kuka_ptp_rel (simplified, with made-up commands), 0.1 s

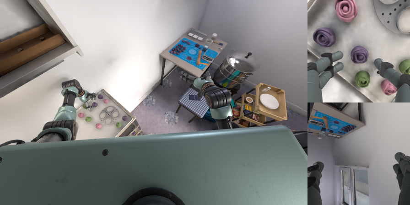R joints -18 19 140 3 -56 -73, 500 -269 1199, 91 0 -42, 0 100 0, 126, tips 0 -75 146, 12 74 147, -12 74 147. L joints 24 26 53 24 -81 -15, 512 469 904, 0 0 -100, -100 0 0, 56, tips 0 37 145, 12 -36 147, -12 -36 146. Torso joints 918. Base. Camera 115 -4 1658, 43 -3 -90, -7 -100 0

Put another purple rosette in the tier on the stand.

L: PTP_REL {A1 0.81, A2 -0.48, A3 -2.71, A4 -0.42, A5 1.86, A6 -0.70}
L: GRIP(57.6)
